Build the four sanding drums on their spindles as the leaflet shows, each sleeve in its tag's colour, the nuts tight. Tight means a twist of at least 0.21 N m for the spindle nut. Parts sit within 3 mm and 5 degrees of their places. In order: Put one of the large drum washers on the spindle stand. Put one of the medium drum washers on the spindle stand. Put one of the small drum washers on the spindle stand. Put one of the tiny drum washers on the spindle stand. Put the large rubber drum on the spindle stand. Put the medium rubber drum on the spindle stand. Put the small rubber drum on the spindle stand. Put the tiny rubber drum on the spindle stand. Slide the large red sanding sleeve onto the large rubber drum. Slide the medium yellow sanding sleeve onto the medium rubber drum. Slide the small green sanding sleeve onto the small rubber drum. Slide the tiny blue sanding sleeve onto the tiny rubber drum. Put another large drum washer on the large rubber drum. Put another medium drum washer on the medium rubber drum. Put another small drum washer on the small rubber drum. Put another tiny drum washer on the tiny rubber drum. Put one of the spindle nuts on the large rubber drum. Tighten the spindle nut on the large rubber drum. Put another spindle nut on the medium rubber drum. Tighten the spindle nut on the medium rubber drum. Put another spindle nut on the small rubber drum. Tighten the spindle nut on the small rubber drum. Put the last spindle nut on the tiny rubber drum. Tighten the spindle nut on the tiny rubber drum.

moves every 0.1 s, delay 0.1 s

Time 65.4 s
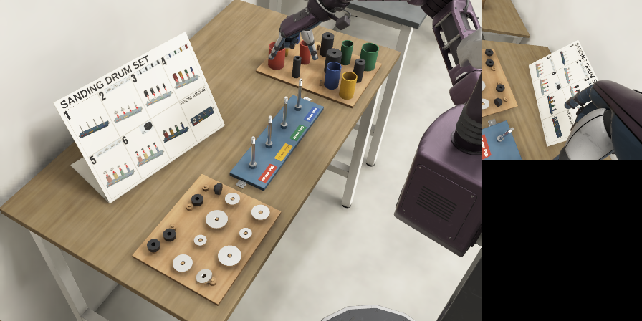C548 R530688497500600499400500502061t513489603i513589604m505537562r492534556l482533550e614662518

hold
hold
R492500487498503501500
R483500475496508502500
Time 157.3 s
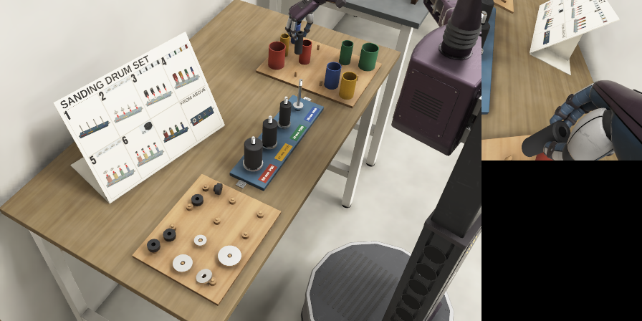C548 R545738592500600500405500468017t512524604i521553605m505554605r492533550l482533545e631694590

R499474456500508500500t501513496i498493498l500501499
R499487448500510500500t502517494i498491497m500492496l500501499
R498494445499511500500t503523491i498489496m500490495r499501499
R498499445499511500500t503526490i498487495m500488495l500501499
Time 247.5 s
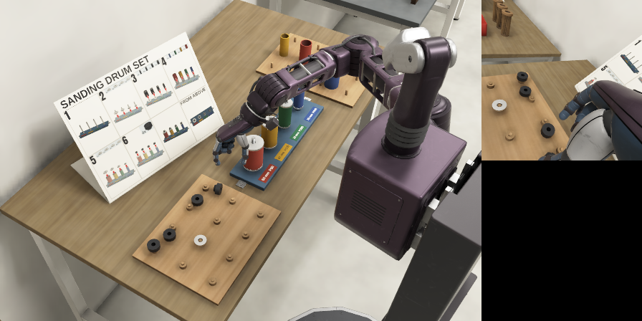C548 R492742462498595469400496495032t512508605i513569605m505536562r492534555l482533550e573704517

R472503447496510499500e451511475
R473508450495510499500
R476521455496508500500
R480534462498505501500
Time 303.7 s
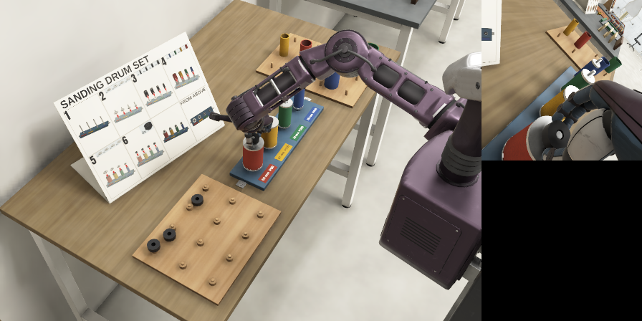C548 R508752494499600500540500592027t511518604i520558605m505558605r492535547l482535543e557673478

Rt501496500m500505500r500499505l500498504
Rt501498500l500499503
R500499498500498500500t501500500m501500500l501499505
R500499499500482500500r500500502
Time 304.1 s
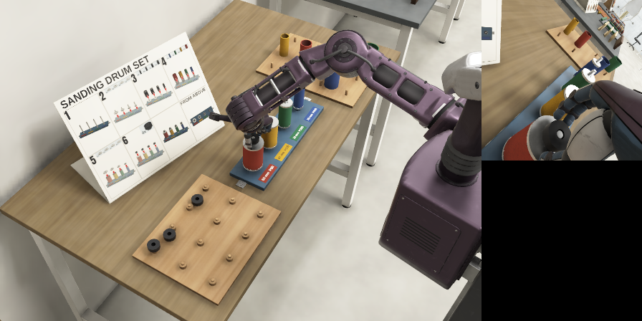C548 R508752494500600500540500592039t512513604i520564605m505565605r492534551l482533545e557673478

R500499499500462500500l501499503
R501500498500450500500r500500502e530490526
R501499498500447500500l500500501e536500532
R501500498500448500500r500500502l500500501e544515538
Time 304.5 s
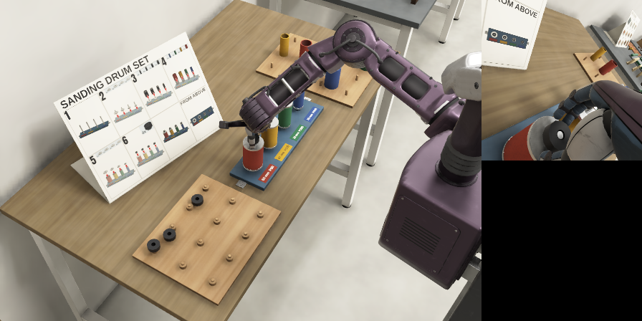C548 R508752494500600500498500600038t513514604i520564605m506564605r492534553l482533549e563670483

R500500499500448500500e546518535
R500500500500448501500e546518530
R500499499500448501500
R501499499500449500500e533509516
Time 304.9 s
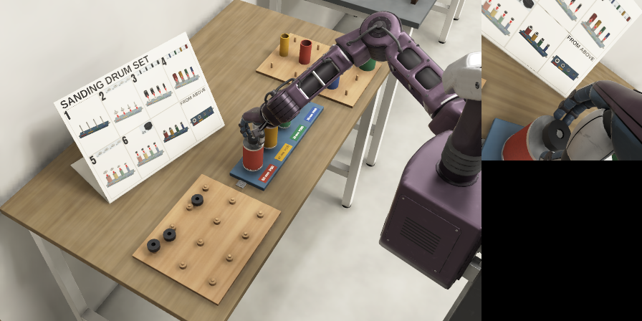C548 R508752494500600500432500573038t513514604i520564605m506564605r492534555l482533550e580675497

R501499498500450500500
R500500499499457500500
R499499500499464501500e506501502
R497498500500470501500e509521506
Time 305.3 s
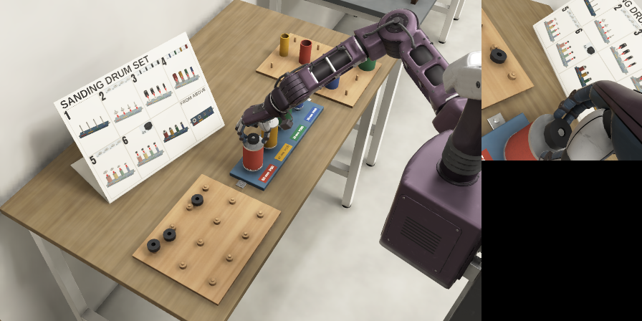C548 R509752493501600500401501514038t513514604i520564605m506564605r492534555l482533550e589676500

R499499500500469501500e511538508
R501500501500464500500
R501500500500457500500
R500499498500453500500
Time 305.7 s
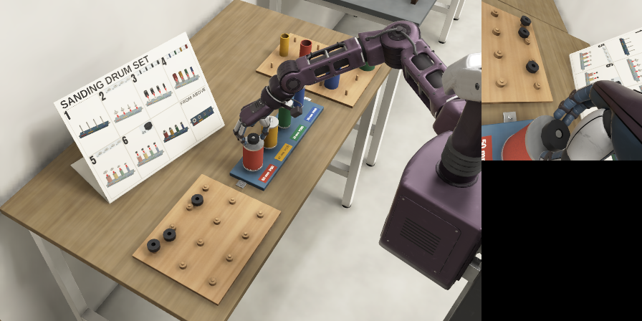C548 R508752494501600500405501470038t513514604i520564605m506564605r492534555l482533550e592687503

R499500497500451501500
R499500497500464501500
R500500497500482501500
hold
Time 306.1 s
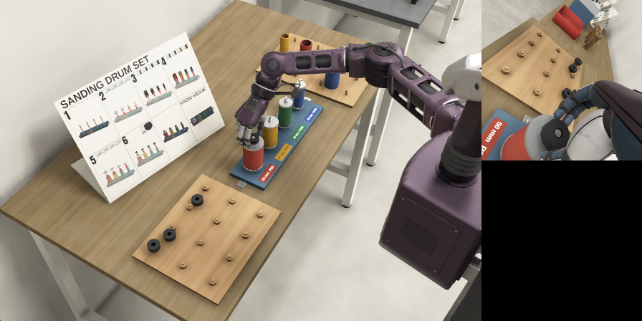C548 R508752494499600499439499421038t513514604i520564605m506564605r492534555l482533550e583697499

hold
hold
hold
Rt500503500i499497500m500497500
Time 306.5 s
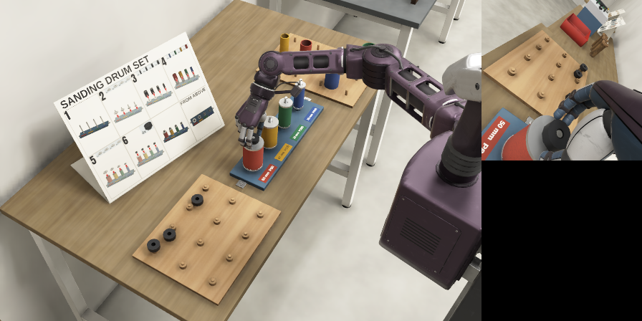C548 R508752494499600500442499418038t513514604i520564605m506564605r492534555l482533550e582697499

R500499499t500505500i499496500m500495500
hold
Rt500504500i500497500m500495500
Rt500504500i500497500m500495500
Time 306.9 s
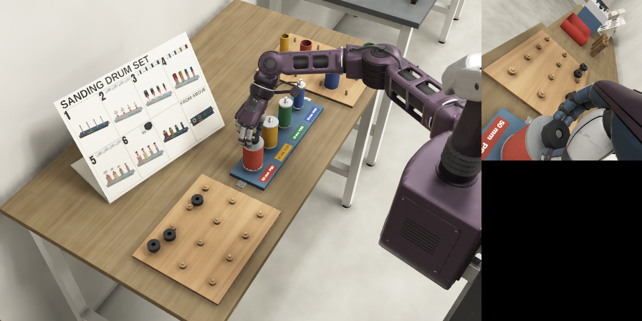C548 R508752494499600500442499418031t513517604i520561605m506560605r492534555l482533550e582697499

Rt500499500i500497500
Ri500497501m499500500
Rt500507499i500499500m500497499
Rt501516497i500495499m500493498r499500498l500500498
Rt502522494i499492497m500490496
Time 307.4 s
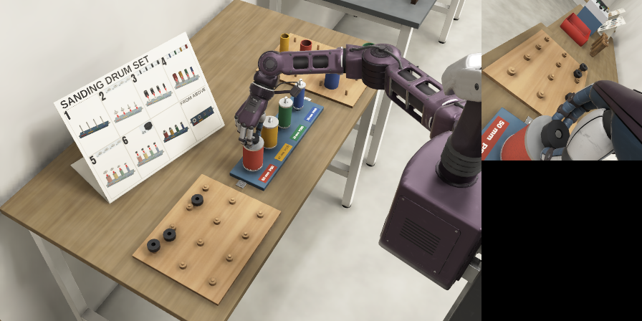C548 R508752494499600500442499418027t512518604i520558605m505558605r492534555l482533550e582697498

R500500499500502499500i499491497m499490496r500500497l501500498
R500500499500517499500t502521494i499489497m499488495l501500498
R500499499501536500500t502520494m499488496r500500498e528486512
R501499499501545500500r500500498l500500498
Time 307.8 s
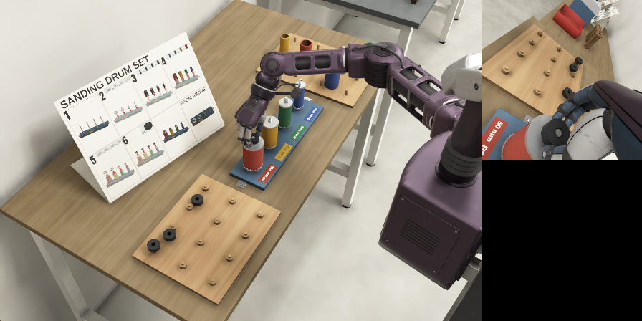C548 R508752494500600500436500423025t512520604i520558605m505557605r492534553l483533548e584697499

R500500499500545501500
R500500499500542501500r500500498l500500498
R500500498500538501500e500460498
R501500498499535500500r500500498l500501498e496472497
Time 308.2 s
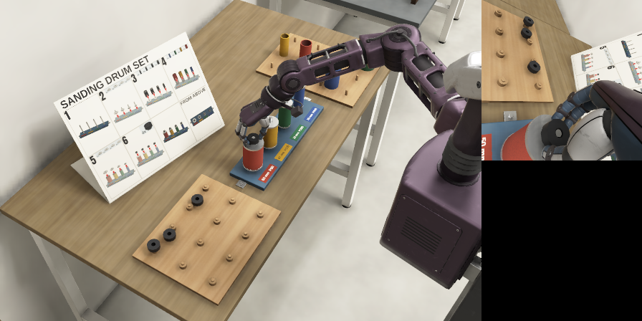C548 R508752494500600501402500480024t512520604i521557605m505556605r492533550l482533545e593687503

R501500497499534499500e500500500
R500500498499541500500
R500500499500549500500t505521494i498491498r500501499l500501499
R500500499500554500500
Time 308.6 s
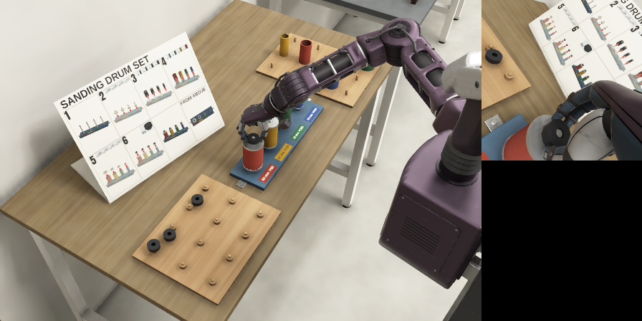C548 R508752494500600500405500532024t511520604i520557605m505557605r492533549l482534544e592683502

R500500498500554500500e471502489
R499500498500554500500e459488481
R499500498501554499500i499490497r499501499l500501500e452476473
R500500498501554499500e449471465
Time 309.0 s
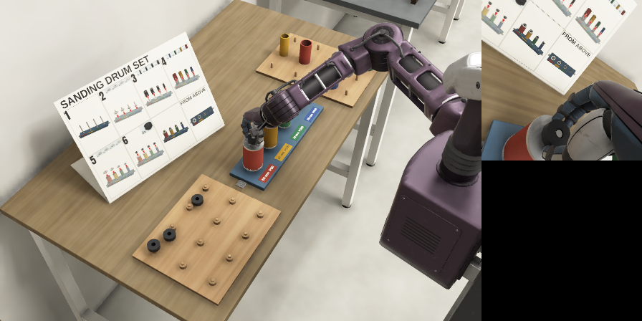C548 R508752494499600499452500588024t512520604i519557605m504556605r492534548l482534543e581683498

R500500498500554499500e450472459
R500500499500553499500e455484459
R499499499500549499500e463494463
R499499498500532499500
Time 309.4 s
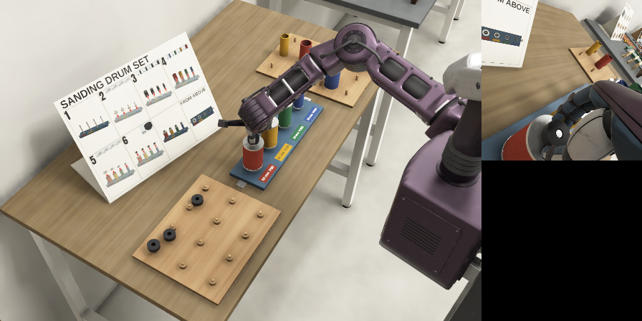C548 R508752494499600500523500597024t512520604i520557605m504556605r491535547l482535543e562673484

hold
hold
Rt504521494i499492498m500490496r500501500
Rt502510498i499496499m500495498
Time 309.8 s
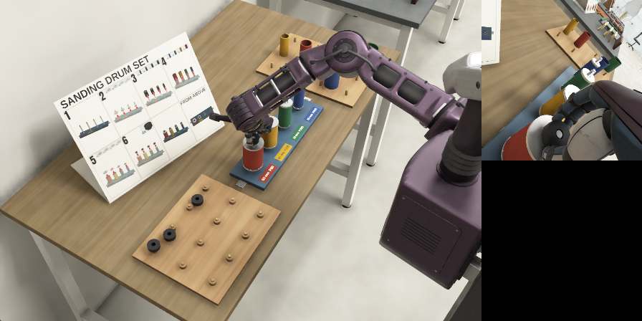C548 R508752494500600500540500592025t511520604i520557605m504556605r491535547l482535543e557673478

Rt500499500i500501500m500501500r500499500
Rt500498500i500502500m500502500r500499500
Rt500496500i500504500m500504500
Rt501494500i500507500m500508500r500500502l500499502
R500500498500500500500t501495500i500505500r500499503
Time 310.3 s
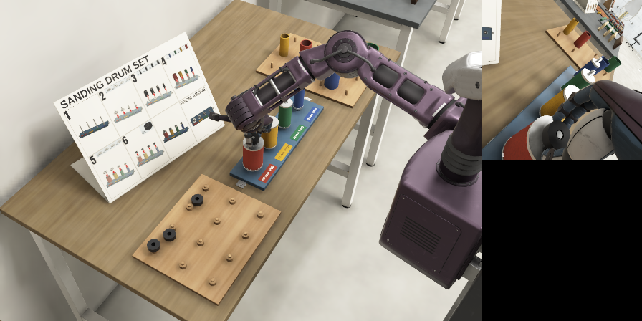C548 R508752494500600500540500592031t511516605i519560605m504560606r491535547l482535543e557674478

Rt501498500m501504500l501498504
Rr500499505l500500503
R501500498500488500500t501501500l501499504e504492502
R501500499500468500500
